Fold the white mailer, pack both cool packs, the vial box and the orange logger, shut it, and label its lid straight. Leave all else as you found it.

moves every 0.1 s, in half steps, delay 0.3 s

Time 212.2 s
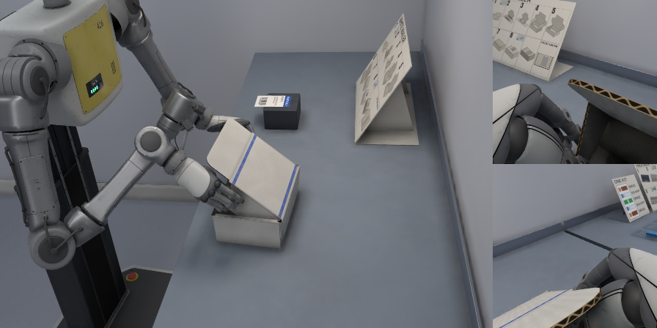C533 R475710534560576526542498409003t519549632i523572637m506564635r489554630e367719512 L486716587539575447418502442005t517458634i526430638m506444633r489446631e429719674

Rt502517492i498479494m500494498 L496514492t503477490i497522493m500503498
R502506510t500505498i500494499m500498499 L496508496t501493498i499506499m500501500r500500501
R500504506t500499500i500501500m501501500 L496504498t500501500i500499500m500499500r500499500
R498500502r500501500 L496500500
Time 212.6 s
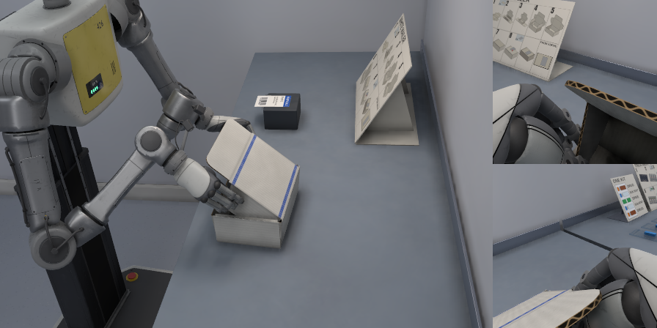C533 R475711533559576525541498409002t519549632i525572637m506564635r489554630e368720512 L486716587539576448418502442005t517459635i526431638m506445633r489446630e429719674

R488498502t500500499m500502500r500502500 L492496504i500499500m500499500r500499500
R462502505t500500499i500500499r500502500 L476492513t500500499m500498500r500499500
R438506493500494500500t500497500i500501499m500503500r500504500e428488478 L461486529502504498500t500503499i500498499m500496500r500496500
R436502427496480498500t498488501i500502498m500507500r500510501e392448408 L477472568508506492500t499507499i500497498m500491500r500492500e497486566
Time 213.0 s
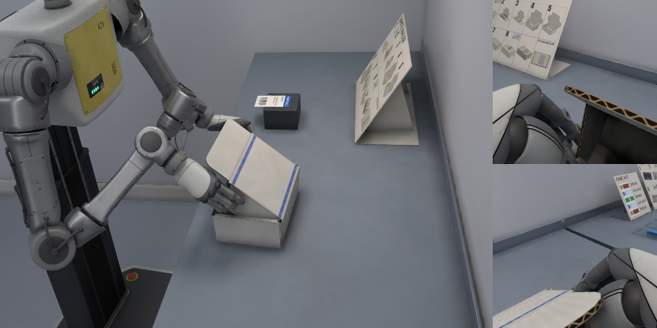C533 R475711534558577527544499410007t518547633i524575638m507565635r489554630e367720511 L485716587536576447417501444009t517461635i525428638m506444634r490445631e429719674

R455496371490466496500t497480501i500503498m500510500r500512501e377400349 L506460594514508486500t499509500i500497498m500488501r500487500e518468596
R492494384486454494500t496477500i500505499m500511500r500515501 L526450581518510482500t498509500i499497498m500488501r500490500e534462583
R526496425484450494500t496477499i500506500m500511500r500511501 L533446551518508480500t498509500i499496499m500489501r499487501e539468547
R545500453484448494500t497479498i500508500m500510500r500512501 L533442529518508480500t498510500i500493500m500489501r499486501e526486509
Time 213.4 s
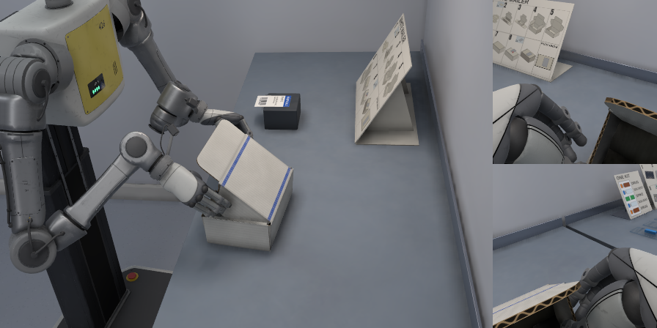C533 R464711525556577532553497415020t517538633i524577636m507571635r489563630e347709495 L481712597537577448415505448019t516466634i525426637m506436634r490439631e428717687

R551498463484448492500t497482498i500509500m500510500r500513501 L532438515518508480500t498510500i500491500m500489501r499485500e510502482
R549498469484448492500t498487499m500508500r500513500 L528436505516508480500t498511500i500491500m500489500r500488500e505512466
R549498469484448492500t499496500i500503500m500504500 L522436498516508480500t498511500i500490500m500489500r500489500e505514456
R551498471484448492500t500502501i500499500m500500501 L510438490518508480500t498511500i500490500m500489500r500489500e501516444
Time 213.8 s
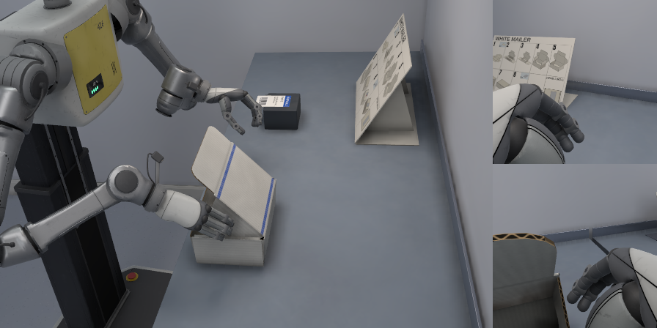C533 R470711510545579542579487440060t512509632i524586635m507585635r489579631e346688472 L488700607544578456414524456041t514478634i525419636m507421635r489421631e433713691

R553496473484448492500t501506501m500498500 L500442480518508480500t498510500i500489500m500490500r500489500e497516436
R551496477486450492500t501509502 L492444478516508482500t498510500i500490500m500490500r500489500e495516432
R546496481486454494500t501509502 L488450478514508482500t498511500i500490500m500490500r500490500e493516436
R538496487488462494500t501507501 L484458480510506484500t498511500i500490500m500489500r500490500e491514444
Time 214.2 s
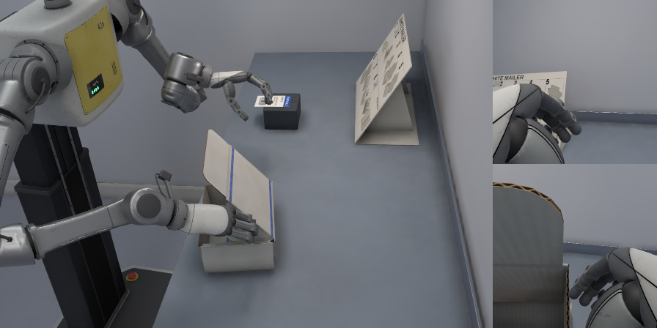C533 R480712505532582548594477476071t511502632i524589635m507590636r489589631e359666457 L492687606552577463415541465069t512491634i525406636m507406636r488406631e434716680

R530496493490472496500 L480468482508506488500t498510499i500493500m500489500r500490500e489510452
R526498495490476496500 L478472482508506490500i500494499r500493500e489506458
R524498495490476496500 L478474482508504492500
R532500497490470496500 L475474473510506488500
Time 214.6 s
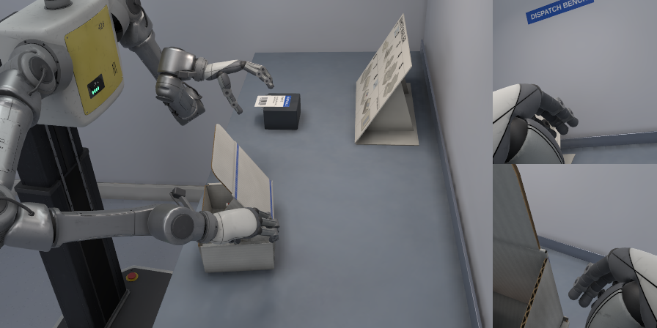C533 R488713502521585549596472506061t512511634i524589635m507589635r489590631e375647451 L491678601559574468419552474094t510504634i525393636m507395636r488394632e433719670

R542504503486460496500 L467472461512508484500
R548508511482450496500 L463474451516510482500
R548512519482448496500 L459478445516510482500e525488457
R545514525482448496500e611506560 L459488441516510482500e521490464
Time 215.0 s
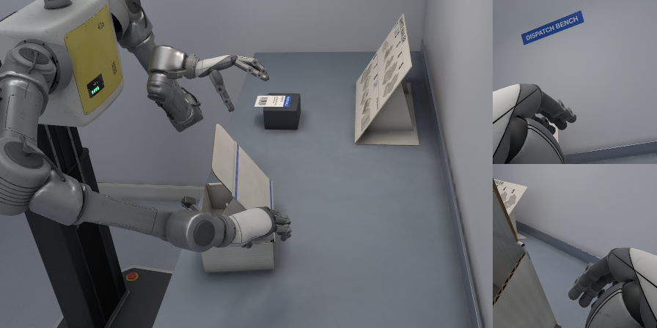C533 R494713501516587547592469526060t512513634i524589635m507589635r489590631e395627453 L486672596563572471422560481104t509510633i525388635m507387636r488387632e433719661

R545514531482448496500e595530558 L459504437516510482500e513492474
R547516541484448494500e589546562 L461516433518510482500e506494480
R551520553484448494500e585558570 L461520431516510482500e506494480
R544526593486458496500e576552572 L467520441514510484500e506496482
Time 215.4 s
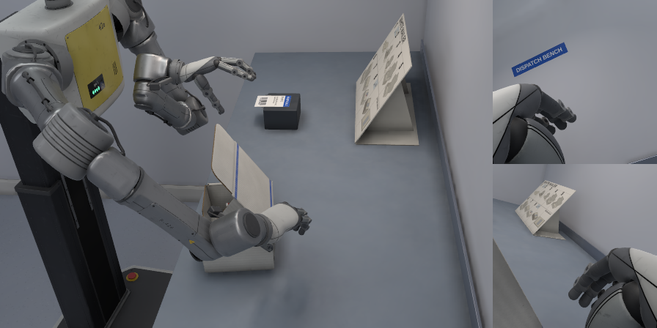C533 R504716503503592539574471561060t512513634i524589635m507589635r489590631e420621463 L479668585570566475430571493104t509510633i525388635m507387636r488387632e437717652

R533532643492476498500e567536569 L475518455512508488500e504496486
R526532679494486498500 L479514466508506492500e504496488
R524530689496488498500 L481510468508506492500
R517522642498492498500 L485508476506504494500
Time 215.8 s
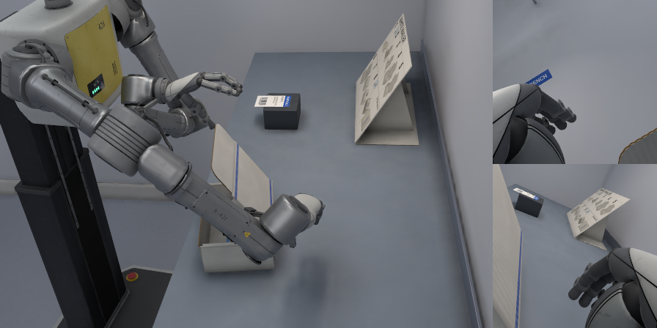C533 R514721515495596529546477586060t512513634i524589635m507589635r489590631e437630477 L471671571578559478440580507104t509510633i525388635m507387636r488387632e438716648

R507510566
L496500496500502500500
R496498500
R496498500500500498500
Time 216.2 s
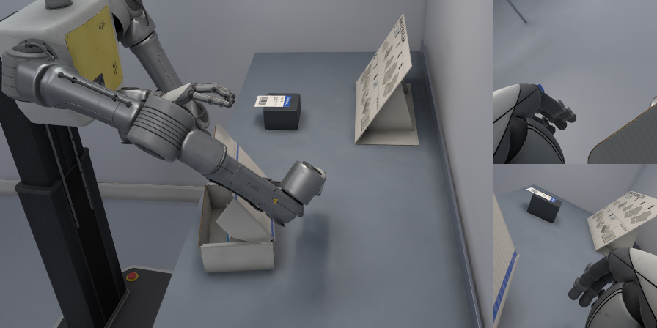C533 R520728551492597525537480591060t512513634i524589635m507589635r489590631e449635493 L468674564580556480446583514104t509510633i525388635m507387636r488387632e438716644

hold
L500500506
L500500508
L500500508
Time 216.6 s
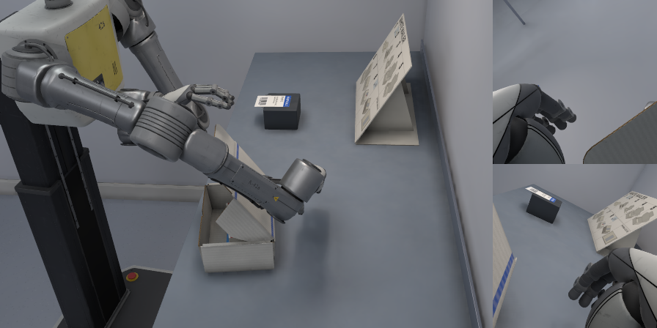C533 R519728551493597525537479590060t512513634i524589635m507589635r489590631e449635493 L468674563580556479446583514104t509510633i525388635m507387636r488387632e438716645

R498498502
hold
hold
B499497502
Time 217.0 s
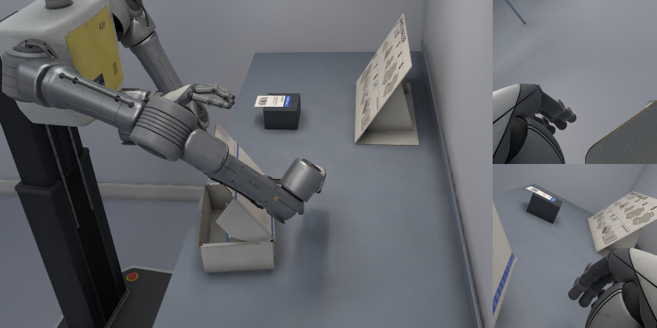C533 R519728551493597525537479591060t512513634i524589635m507589635r489590631e449635492 L468674564580556479446583514104t509510633i525388635m507387636r488387632e438716646

B497489507
B495477515
B493464523
L494498492 B491454529
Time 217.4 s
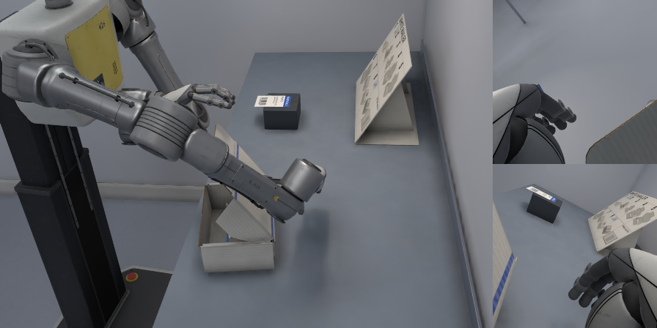C533 R519728551493597525537479591060t512513634i524589635m507589635r489590631e449635492 L468674564580556479446583514104t509510633i525388635m507387636r488387632e438716645

B490446534
B489440538
B488437540
B488437540
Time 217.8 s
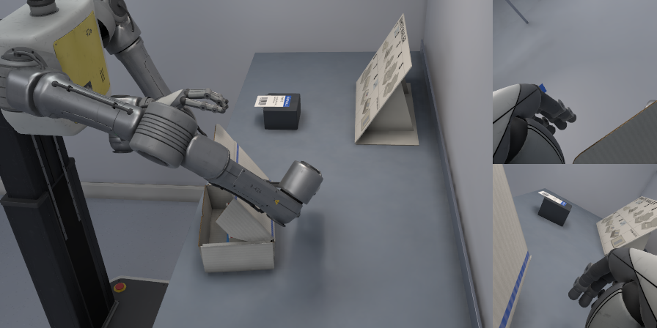C533 R515728548491597524530479593060t512513634i524589635m507589635r489590631e450635485 L463674557582556485445583510104t509510633i525388635m507387636r488387632e429716637

B489439539
B490444536
B491453530
B493463524
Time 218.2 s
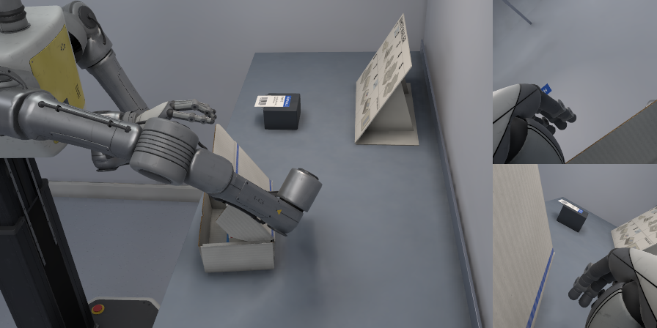C533 R510728541489597523519479596060t512513634i524589635m507589635r489590631e452635472 L457674544583556495444583504104t509510633i525388635m507387636r488387632e414716621

B495474516
B497487508
hold
hold
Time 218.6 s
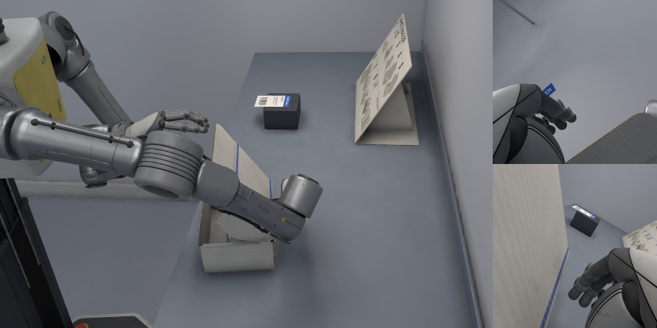C533 R507728536487597522511479597060t512513634i524589635m507589635r489590631e455635462 L454674535583556502444583499104t509510633i525388635m507387636r488387632e404716607

hold
hold
hold
hold
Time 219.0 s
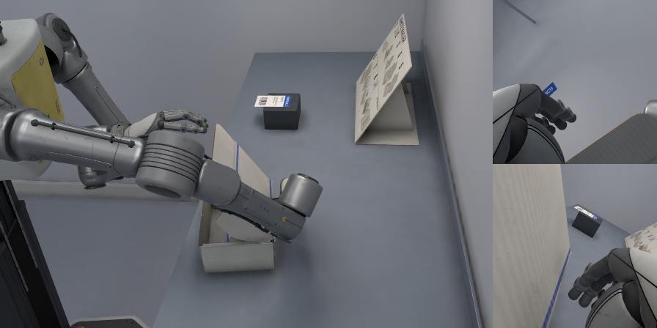C533 R507728537487597522510479597060t512513634i524589635m507589635r489590631e456635461 L454674535583556502444583498104t509510633i525388635m507387636r488387632e402716605

hold
hold
R496498504t500497500i500503500m500503500r500502500 L520508508500502500500
R492498502500502500500t499494500i500506500m500506500r500506500 L542518513500504500500
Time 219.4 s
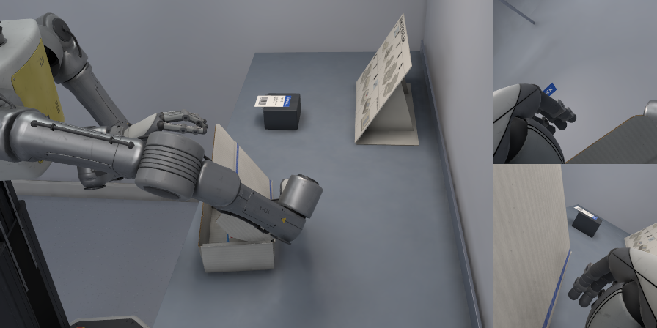C533 R507728536487597522510479597060t512513634i524589635m507589635r489590631e456635460 L454674534583556502444583499104t509510633i525388635m507387636r488387632e402716604

R492498504t499491500i500509500m500509500r500509500 L550522515500506500500
R492498504500502500500t498490500i500510500m500510500r500510500 L552524513500506500500e521488548
R488498504500504500500t499491500i500509500m500509500r500509500 L558532509e523486543
R486496504 L564540503498502498500e519486534
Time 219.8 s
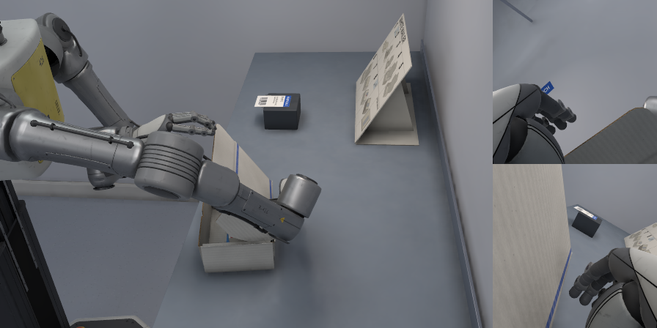C533 R506728536487597522511479597068t512509634i524593635m507593635r489594631e455635460 L460677536583556501444583500104t509510633i525388635m507387636r488387632e403715608

R486498504500504500500 L556540501e513490526
R488498504 L540536501500500496500e510492522
R490498502500502500500 L510530502500500490500
R494496502 L484526502498500486500
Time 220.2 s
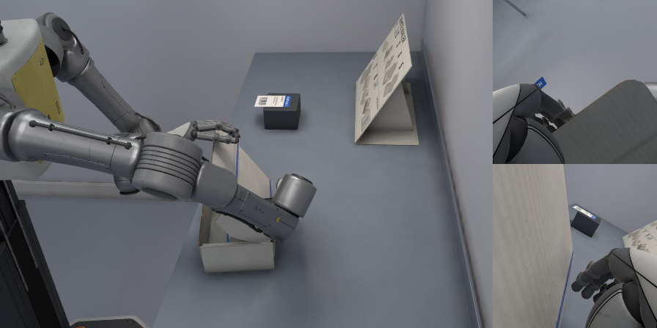C533 R504728537487597523513479597089t510498634i524604636m507603635r489604631e455634458 L473684537583556499444583501104t509510633i525388635m507387636r488387632e407713616

L476526501498500486500
L480526502500500486500
L488528502500502482500
L494530502500502478500i500501500
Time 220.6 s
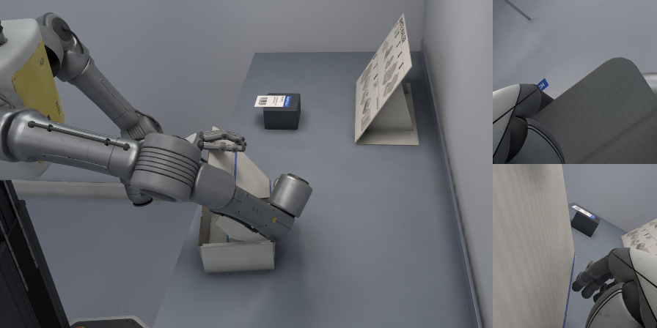C533 R503728537487597523515479597089t510498634i524604636m507603635r489604631e454634457 L474690537587550499450587500104t509510633i525387635m507387636r488387632e406713620

L498530502501500474500
L502526500501500472500
L508524500499500474500
L514524500501500476500
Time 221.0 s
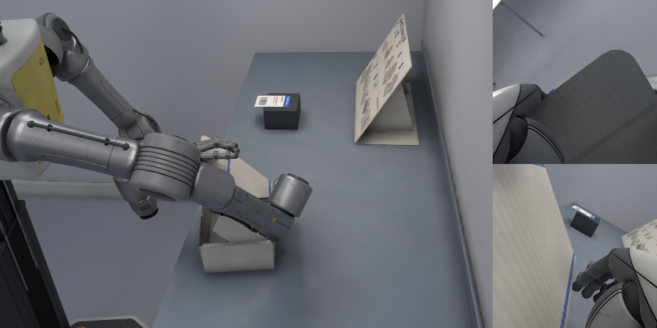C533 R503728537487597523515479597089t510498634i524604636m507603635r489604631e455634457 L472696537594535499465594500104t509510633i525388635m507387636r488387632e404713624

Rt500501500i501500500 L522526502500498478500e524488495
Ri502500500 L526526503500498480500
L526522501500498484500
Rt500501500i502500500 L518516500500500490500
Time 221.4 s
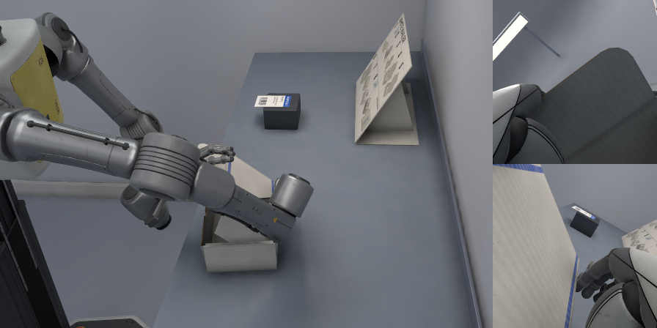C533 R504728537488597523514479597090t510498634i523604635m507603635r489604631e455634457 L472698537598519498481598500104t509510633i525388635m507387636r488387632e405712624

Rt500501500i502500500 L510508500500500494500
Lr501499499
Rt500501500 Li500501500
Li499503501
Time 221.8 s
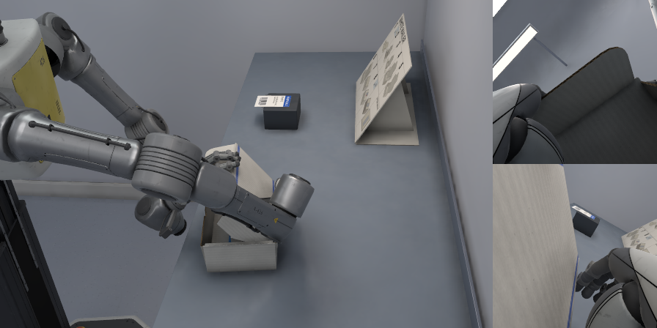C533 R503728537487597523514479597089t510498634i524603635m507603635r489604631e455634457 L477703537600509498491600500104t509510633i525388635m507387636r488387632e409711623

Li499504501
Li499505501
L506498500500500496500r499501501
Ri502500500 L512500500500502492500i500502501
L516502500500502490500i501502501
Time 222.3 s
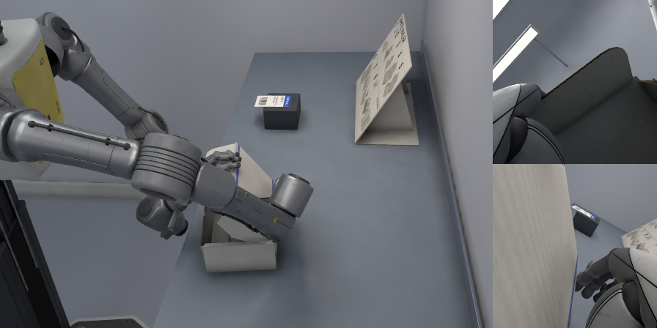C533 R503728537487597523515479597089t510499634i525603635m507603635r489604631e455634457 L477703537600509498491600500104t509510633i524391635m507387636r489386631e409710622

L514504500500500490500i501504501
L508504500i500506502
R500500500 L500500500500500500500i500506501
R500498500
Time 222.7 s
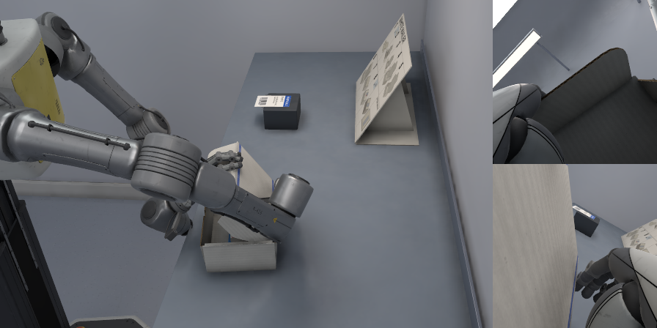C533 R503728537487597523515479597089t510499634i525604635m507603635r489604631e455634457 L479703537600504497496600500104t509510633i524391636m507387636r488387632e411709622

hold
Li501507502
Ri499500500 Li501509503
Rt500499500 L498498500500500502500i500508502
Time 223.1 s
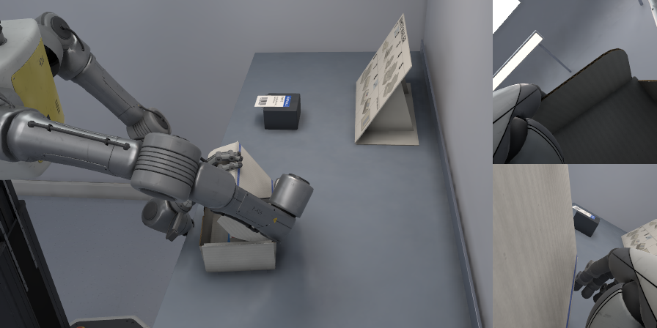C533 R503728537487597523515479597088t510499634i526604635m507603635r489604631e455634457 L479702537600503497497600499104t509510633i524393636m507387636r488387632e411709622

L492488498502500512500
L486478498504500522500i500507501
L482470498503498528500i501503501
L476466499503498530500i501500500
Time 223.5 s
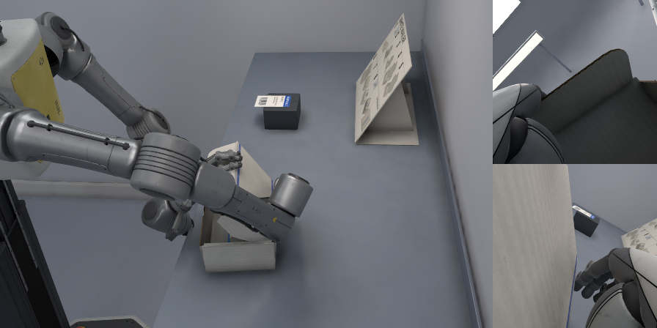C533 R503728537487597523515479597089t510499634i525604635m507603635r489604631e455634457 L479702537600504496496600499104t509510633i525393637m507387636r488387632e411709622

L468466501501500528500i500498500
L464470501499502524500i500498499
L476482501500500514500i500492498
L490492502i500490497
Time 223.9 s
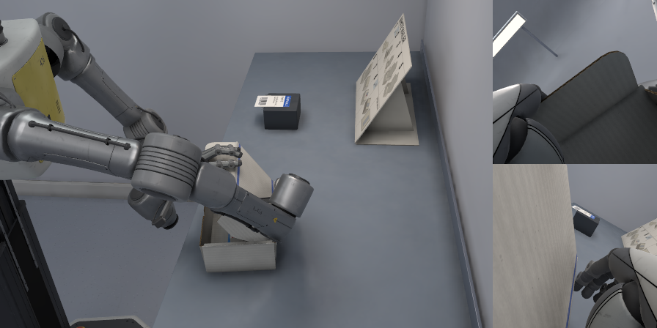C533 R503728537487597523515479597089t510498634i525604635m507603635r489604631e455634457 L475697536597526498474597501100t509510633i525400638m507387636r488387632e406712624

Rt500501500 Li500489497
hold
Li500494498
hold
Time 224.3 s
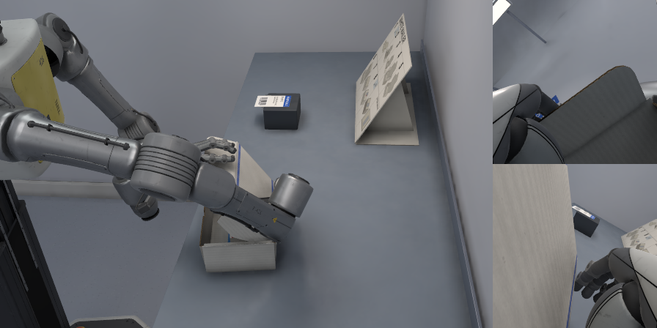C533 R503728537487597523515479597089t510498634i525604635m507603635r489604631e455634457 L471694536594535497465594501102t509510633i525396637m507387636r488387632e403713624

L498498500
Rt500499500 L498498498
hold
hold
L494496502500500504500
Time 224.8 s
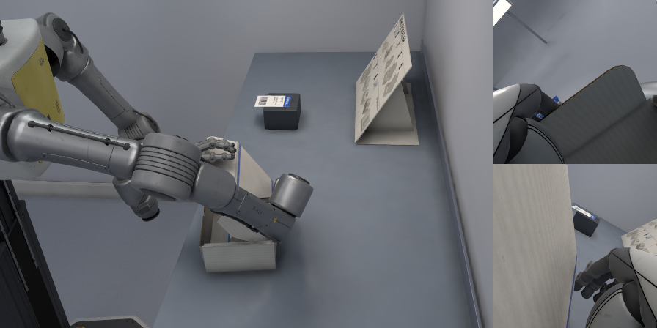C533 R503728537487597523515479597088t510499634i525604635m507603635r489604631e455634457 L471694536594534497466594501104t509510633i524392636m507387636r488387632e403713623

L484484500500504518500e498502498
L474472497501508534500e490506490
L470472495501510542500e484510480
L470478495501510544500e487510472
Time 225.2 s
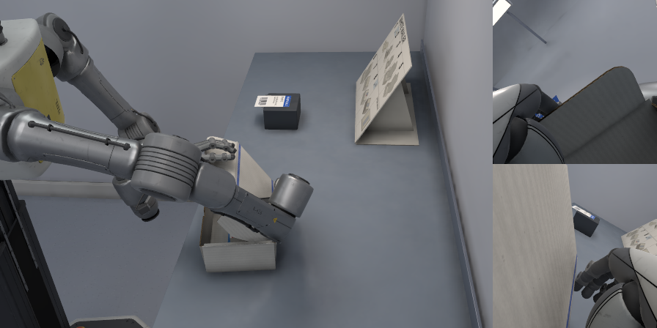C533 R503728537487597523515479597089t510498634i525604635m507603635r489604631e455634457 L471694536594535497465594501104t509510633i524392636m507387636r488387632e403714623

L472482495501510544500e495508466
Rt500501500 L478482496501510544500e501504458
L484482496499510544500e511500452
L490480496499510544500
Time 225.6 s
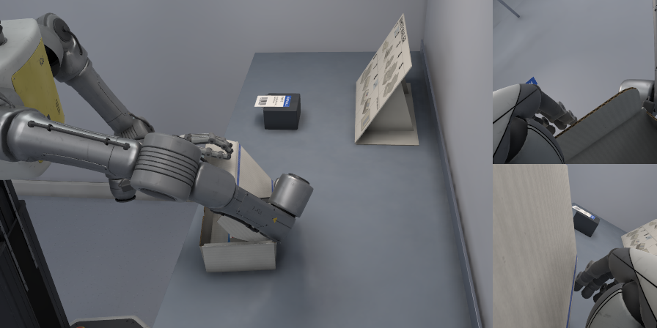C533 R503728537487597523515479597089t510498634i525604635m507603635r489604631e455634457 L464690534577563491437577506104t509510633i524392636m507387636r488387632e400716618

L498480496501510544500
L502480496501512542500
L508482496501512542500
L514482496501510544500e545470447
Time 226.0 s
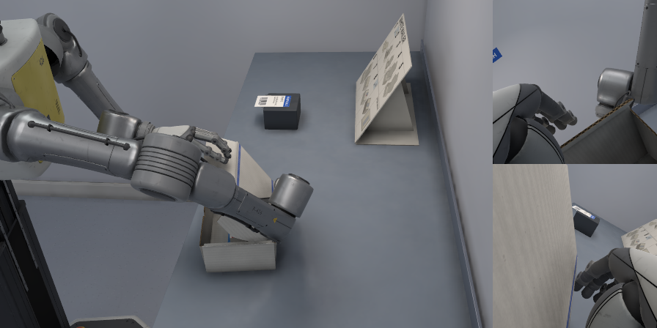C533 R503728537487597523515479597088t510499634i525604635m507603635r489604631e455634457 L461688533551585486416553511104t509510633i524392636m507387636r488387632e403715607

L522482496501510544500e565456465
Rt500499500 L528484497501512542500e584444498
L536484497501512544500e609422540
R498498502 L538484499501510540500e599422546
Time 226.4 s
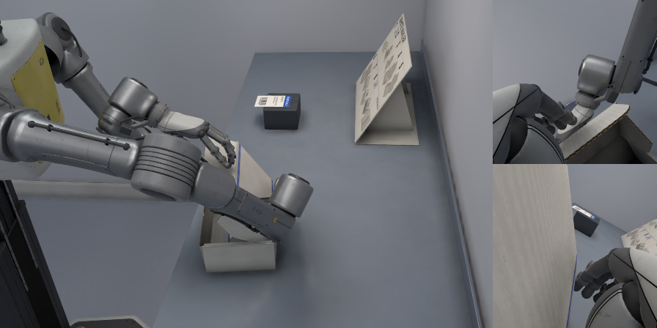C533 R503728537487597523515479597088t510499634i525604635m507603635r489604631e455634457 L462685532524596483406527519104t509510633i524392636m507387636r488387632e409712598

L524488503499504526500e555452527
L506494502
hold
hold
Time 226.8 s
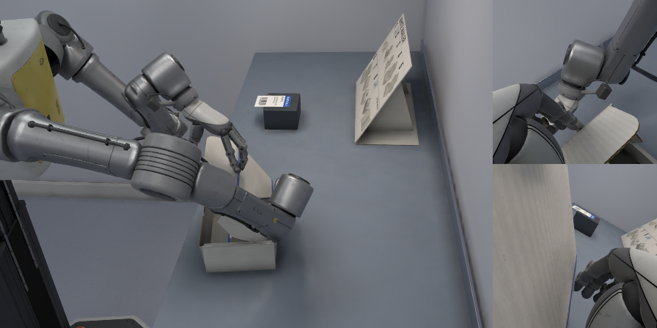C533 R503728537487597523515479597089t510498634i525604635m507603635r489604631e455634457 L468683531492598484404497527104t509510633i524392636m507387636r488387632e428697601

L504508502500500514500e514486514
L510518502499500528500e524476521
Rt500501500 L510520502499500534500e526474519
L506520502499500532500e520478516
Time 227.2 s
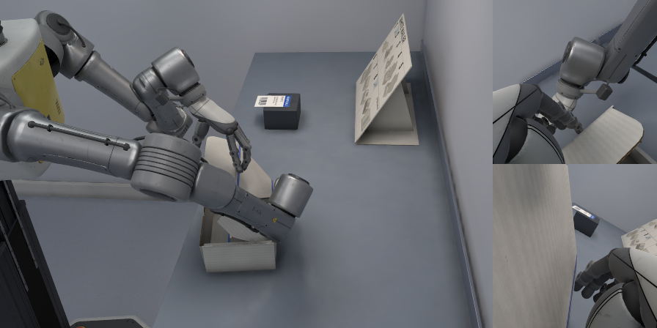C533 R503728537488597523515479597089t510498634i525604635m507603635r489604631e455634457 L469682530487598484404492527104t509510633i524392636m507387636r488387632e431694603

L498524502500500520500e511486526
L490530502500500502500e505492540
L484532504500500486500i501495499e499498552
Rt500499500 L482530504499500476500i501495498e495500556
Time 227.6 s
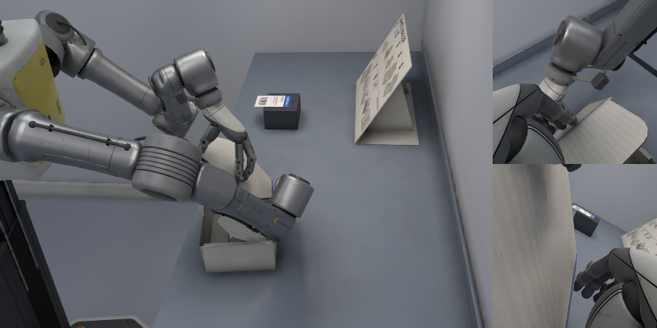C533 R503728537487597523515479597089t510499634i525604635m507603635r489604631e455634457 L470686531466593484408471527104t509510633i524392636m507387636r488387632e435691606

L484530504499500470500i501496499e487508550
L484528504499500466500
L486528502499500464500
L490530502499500464500t500498501i499502501
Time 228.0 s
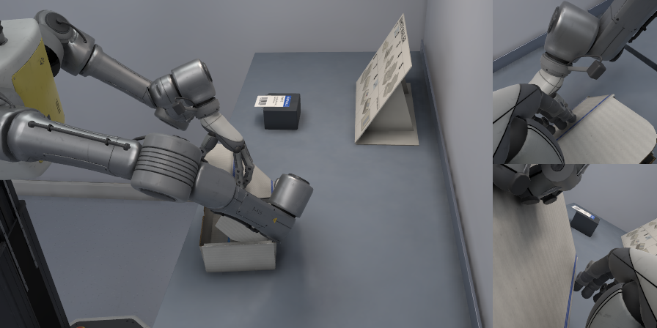C533 R503728537487597523515479597088t510499634i525604635m507603635r489604631e455634457 L468693531472595484407477527104t509511633i525387635m507387636r488387632e435690615

L496532502499500466500
L504536500499500468500t500496501
L512538500499502474500m500501500e466528517
L518538500500502480500t501495502i500502501
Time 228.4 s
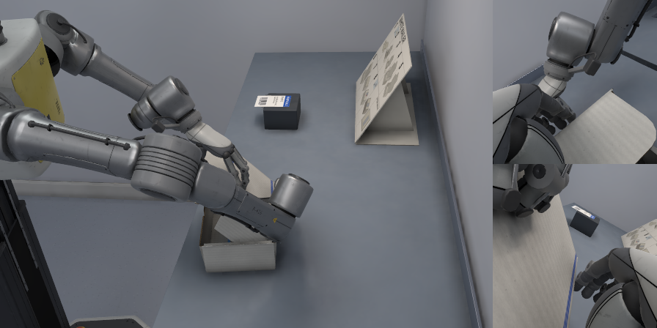C533 R503728537487597523515479597089t510498634i525604635m507603635r489604631e455634457 L467700531500599484404505527104t508513632i525386634m507387635r488387632e429695623

Rt500501500 L524538501500500488500t501494503
L526534503t501494502
L516522502t501494502
hold
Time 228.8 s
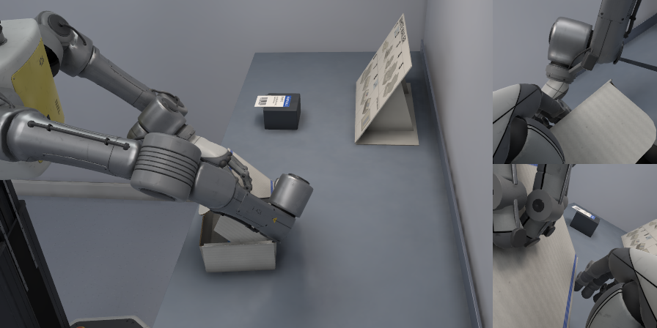C533 R503728537487597523515479597089t510498634i525604635m507603635r489604631e455634457 L470707531517597483406521528104t508512632i525386634m507387635r488387632e423699626

L500502500i500503501
Li500504501
L500504500500500498500
Rt500499500 L504516500500500494500
